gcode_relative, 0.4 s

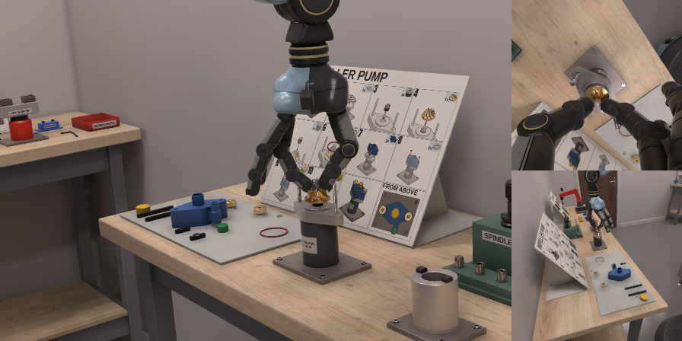R 684 -454 997, -1 0 -100, -88 47 1, 9, tips 0 -16 176, 30 95 177, 0 16 178, -30 95 176. Base. Camera 226 -1652 1334, 28 93 -24, 95 -31 -8

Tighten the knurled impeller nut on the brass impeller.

G91 G1 X0.0 Y0.0 Z0.0 A0.3 B0.1 C-35.5 S0.0
